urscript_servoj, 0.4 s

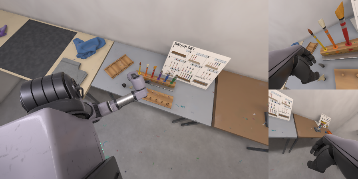R joints 6 17 135 15 -102 12, 440 -311 1120, 0 1 -100, 100 0 0, 24, tips 15 27 124, 22 66 125, 5 66 125, -11 40 66, -27 38 60. L joints -9 3 104 -34 -89 75, 354 393 916, -6 3 -100, -23 -97 -2, 29, tips 15 -25 124, 22 -69 125, 5 -69 125, -11 -40 66, -27 -38 59. Torso joints 597. Base. Head 64 68. Camera 185 51 1684, 16 34 -93, 90 -44 0
servoj([0.1100, 0.2961, 2.3491, 0.2672, -1.7867, 0.2165]) # right
rq_move(192) # right
set_thumb([0.015, 0.027, 0.124]) # right
set_index([0.022, 0.066, 0.125]) # right
set_middle([0.005, 0.066, 0.125]) # right
set_ring([-0.011, 0.040, 0.066]) # right
set_little([-0.027, 0.038, 0.060]) # right
servoj([-0.1491, 0.0558, 1.8082, -0.6014, -1.5568, 1.3120]) # left
rq_move(178) # left
set_thumb([0.015, -0.025, 0.124]) # left
set_index([0.022, -0.069, 0.125]) # left
set_middle([0.005, -0.069, 0.125]) # left
set_ring([-0.011, -0.040, 0.066]) # left
set_little([-0.027, -0.038, 0.059]) # left
set_torso([0.597])
set_base([0.000, 0.000, 0.0000])
set_head([1.1197, 1.1884])

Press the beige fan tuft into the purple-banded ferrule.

servoj([0.1096, 0.2953, 2.3493, 0.2655, -1.7862, 0.2155]) # right
rq_move(191) # right
set_index([0.023, 0.066, 0.125]) # right
set_ring([-0.011, 0.040, 0.065]) # right
set_little([-0.027, 0.038, 0.059]) # right
servoj([-0.2142, 0.0614, 1.6748, -0.5951, -1.4507, 1.5973]) # left
rq_move(177) # left
set_index([0.022, -0.068, 0.125]) # left
set_middle([0.005, -0.070, 0.125]) # left
set_base([0.000, 0.000, -0.0001])
